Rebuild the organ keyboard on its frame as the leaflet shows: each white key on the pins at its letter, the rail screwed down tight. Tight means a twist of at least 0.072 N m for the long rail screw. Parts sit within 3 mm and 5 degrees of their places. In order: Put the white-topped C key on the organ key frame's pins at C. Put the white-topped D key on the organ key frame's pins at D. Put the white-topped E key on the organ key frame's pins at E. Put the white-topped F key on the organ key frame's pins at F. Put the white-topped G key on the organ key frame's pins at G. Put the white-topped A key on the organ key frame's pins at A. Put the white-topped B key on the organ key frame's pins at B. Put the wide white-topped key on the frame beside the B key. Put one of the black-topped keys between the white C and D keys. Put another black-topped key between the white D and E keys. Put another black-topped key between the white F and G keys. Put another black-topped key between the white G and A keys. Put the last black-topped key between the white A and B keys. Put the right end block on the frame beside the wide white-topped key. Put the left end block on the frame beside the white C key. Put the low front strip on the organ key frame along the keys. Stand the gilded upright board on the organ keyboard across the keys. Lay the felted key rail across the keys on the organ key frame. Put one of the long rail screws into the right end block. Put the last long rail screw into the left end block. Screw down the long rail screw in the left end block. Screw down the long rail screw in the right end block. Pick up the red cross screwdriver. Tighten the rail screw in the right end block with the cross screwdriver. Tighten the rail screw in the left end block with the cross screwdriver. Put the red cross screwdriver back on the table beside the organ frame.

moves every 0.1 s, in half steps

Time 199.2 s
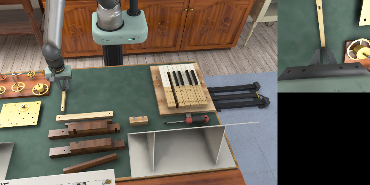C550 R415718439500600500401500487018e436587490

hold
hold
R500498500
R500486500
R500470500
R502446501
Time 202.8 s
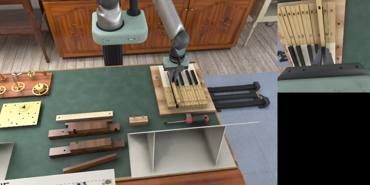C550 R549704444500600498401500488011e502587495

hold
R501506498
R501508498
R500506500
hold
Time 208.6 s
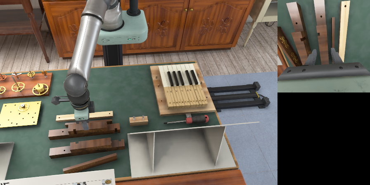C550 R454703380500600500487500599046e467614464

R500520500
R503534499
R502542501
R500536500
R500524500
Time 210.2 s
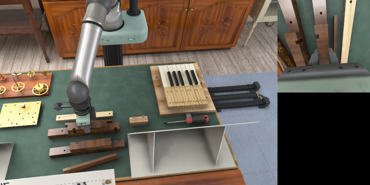C550 R454711380500600500486500599032e467617462

R493418500
R503416509
R518432520500498500500
R528458526500484500500
R535480531502472501500
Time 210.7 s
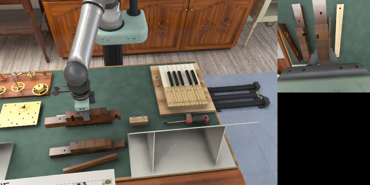C550 R456692383500600500481500598032e468605468

R548494540502466501500
R561498549500464500500
R566498555500464500500
R566498555500464500500
R566498555500464500500
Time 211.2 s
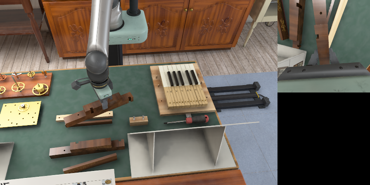C550 R472692397500600500449500586032e475593478

R566498555500464500500
R566498555502466501500
R566498555503464499500
R566498555501464498500
R564498556500464500500
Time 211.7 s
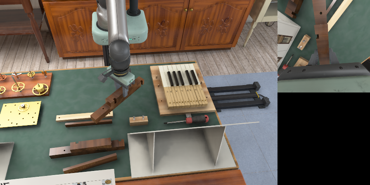C550 R490692413500600500423500563032e480584488

R566498555500464500500
R566498555500466500500
R566498555500466500500
R566498555500464500500
R565498554500464500500
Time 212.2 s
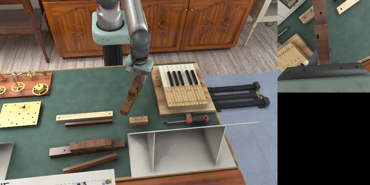C550 R509692428500600499406500533032e484579497

R565498554502464501500
R566498555502464501500
R565498554501464498500
R552500545501466498500
R540504534500468500500
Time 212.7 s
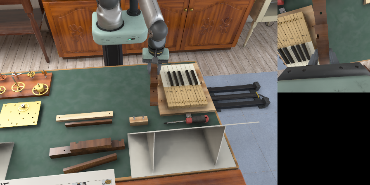C550 R526692443500600500400500499032e488576502

R536522529500478500500
R532538527500490500500
R520540516
R507530507
R501516503
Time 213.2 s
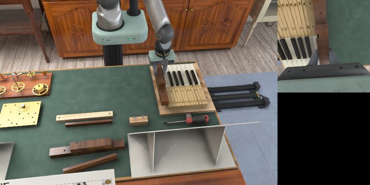C550 R532700449500600500401500488032e493579500

R500504500
hold
hold
hold
R500502500
R500508500
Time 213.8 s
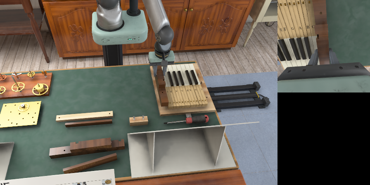C550 R532702449500600500401500488032e493579500

R500510500
R500510500
R500510500
R502510501
R502510501
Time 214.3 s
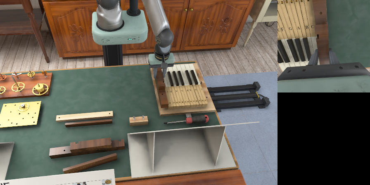C550 R532705449500600500401500488032e494581498

R500510500
R500508500
R500508500e497506491
R500510500
R500510500
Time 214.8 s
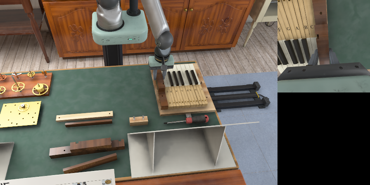C550 R533708449500600500401500488032e494582496

R500510500
R500510500
hold
R500500500
hold
hold
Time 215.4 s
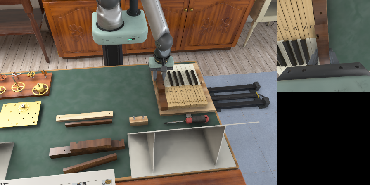C550 R533710449500600500401500488032e495583495

R500500500500500500515
R500500500500500500506
hold
hold
R500496500
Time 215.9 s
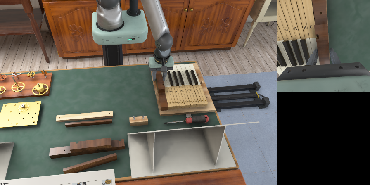C550 R533710449500600500401500488038e495583495

R500484500
R498466499
R498446496
R492438490500502500520
R482452480500508500500
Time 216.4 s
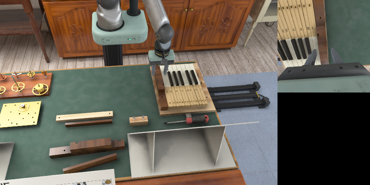C550 R531698447500600500401500490057e491579500

R473472469500516500500
R461488454499526497500
R451496444499532497500
R445500438498534499500
R445502436498534499500
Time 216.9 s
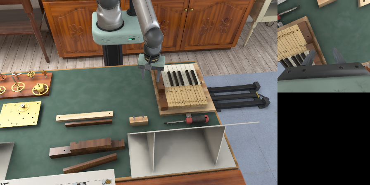C550 R519695433501600499401501517058e487579497

R441500433497534498500
R441500433497534498500
R441500433498534499500
R443500434498534499500
R441500433497534498500
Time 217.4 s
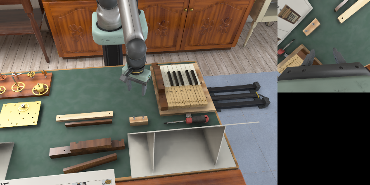C550 R503695414502600497412504548058e483584489

R441500433497534498500
R443502434498534499500
R441502433498534499500
R443500434497534498500
R440500435497534498500
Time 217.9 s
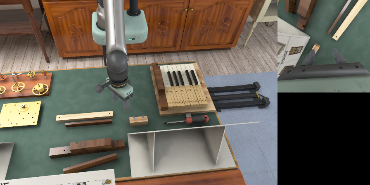C550 R487695395503600494433506574058e479593479

R443500434498534499500
R441500433498534499500
R444500433497534498500
R440500432497534498500
R441502433497534498500
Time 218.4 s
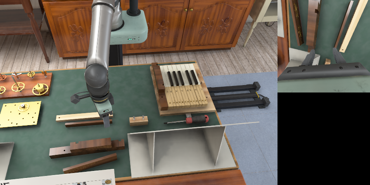C550 R471695376502600492461508592058e474606468

R444502437498534499500
R456502448498534499500
R463510458497530498500
R470524462497516498500
R475534469500506500500
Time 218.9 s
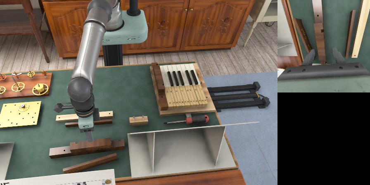C550 R460699363502600490485510598058e467624459

R488534482
R497524493
R499512497
hold
hold
hold
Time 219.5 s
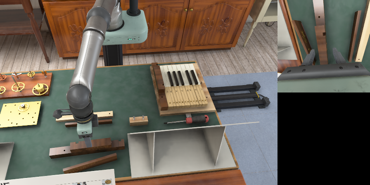C550 R459703362501600490485510598058e466632457

R501510498
R501522498
R502534497
R502540497
R502538497
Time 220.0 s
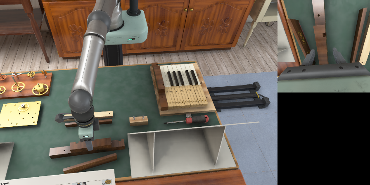C550 R460710361501600490485510598058e466636456

R501526496
R501512498
R500504500
hold
hold
R500500500500498500460
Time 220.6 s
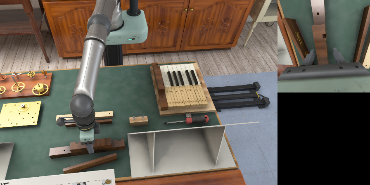C550 R460714361501600490485510598058e466639455

R500498500500498500460
R500500500500500500460
R500502500500502500468
hold
hold
R497494501
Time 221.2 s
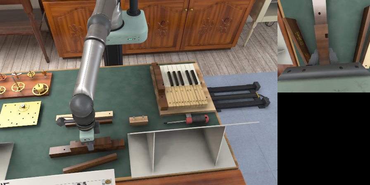C550 R460713361501600490485510598032e466639455

R494482501
R486458503
R478432504
R477420509
R486422517
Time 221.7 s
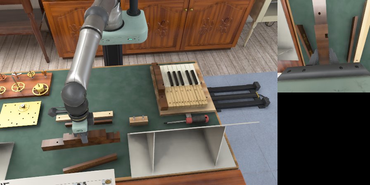C550 R455698362502599490485510598032e464631457

R505440528500492500500
R533466540501482503500
R558484554501474503500
R574494562502472501500
R577496568502472501500
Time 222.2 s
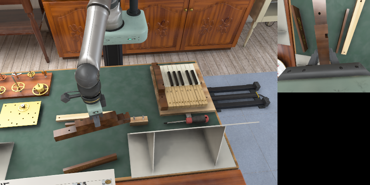C550 R468692376502600491465510593032e471609467

R579498569503472502500
R581496570503474502500
R581498565502476501500
R582498564502476501500
R584498565502476501500
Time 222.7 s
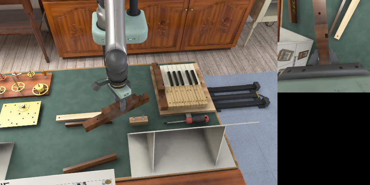C550 R491692395503600493443508582032e481594479

R585498563502476501500
R584498558502472501500
R584498555503470502500
R588498555503468502500
R591498555502470501500
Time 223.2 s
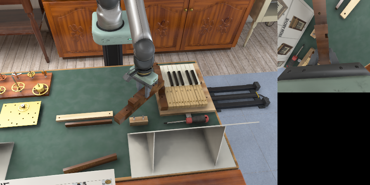C550 R515692412503600495422505563032e489587488

R589498554502470501500
R590498552502472501500
R590500552502472501500
R590498552502472501500
R590498552502472501500
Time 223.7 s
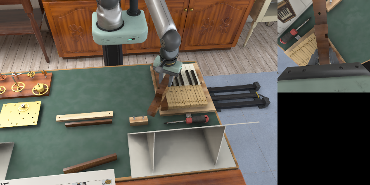C550 R540692427502600497408503539032e498586494

R591498551502472501500
R591500551502474501500
R590500552502474501500
R590498552502472501500
R590498552500472500500
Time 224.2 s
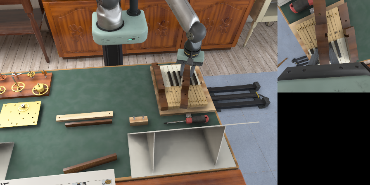C550 R565692441501600499401501514032e508588498

R590500552500472500500
R585500549502472501500
R575500542501470503500
R559512533501476503500
R547532527500488500500
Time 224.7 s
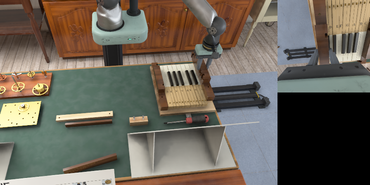C550 R585694454499600500401499489032e519594500

R531540519
R513536509
R504522501
hold
hold
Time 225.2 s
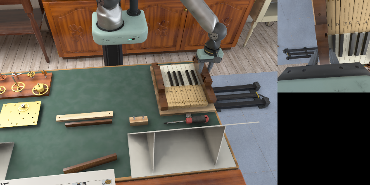C550 R588701455500600500401500488032e523598500

hold
hold
R500494500
R500492500
R500494500
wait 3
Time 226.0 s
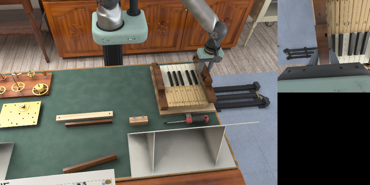C550 R588700455500600500401500488032e523598500

R499500502497500501500
R499502502496500499500
R500506500
R498510499e498506492
R500512500
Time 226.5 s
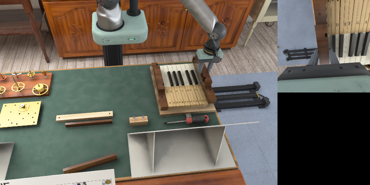C550 R588702455500600498401500488032e523598500

R499510502
R499508502
R498508499
R498510499
R500510500
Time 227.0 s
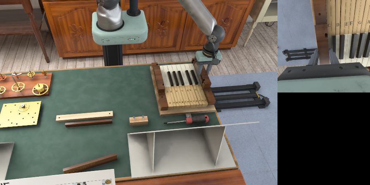C550 R588705455500600498401500488032e523599499

R500510500
R500510500
R499510502
R500508500
R500506500
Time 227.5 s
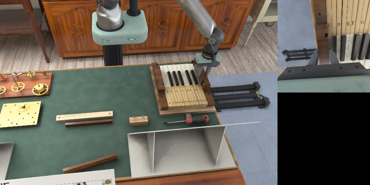C550 R588708455500600498401500488032e524601498

hold
hold
hold
R500500500500500500514
R500500500500500500506
hold
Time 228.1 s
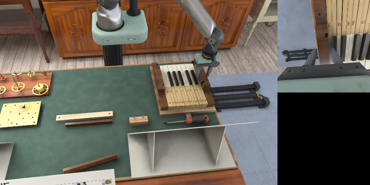C550 R588708455500600498401500488044e524601498

hold
R500498500
R500486500
R498470499
R494450498
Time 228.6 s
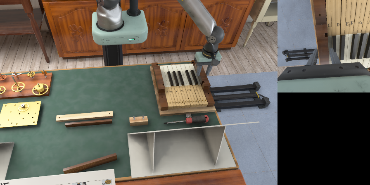C550 R588705455500600498401500488038e523599499

R485440494500498500486
R470454487500490500500
R454476478502482501500
R432492468502476501500
R413496460500472500500
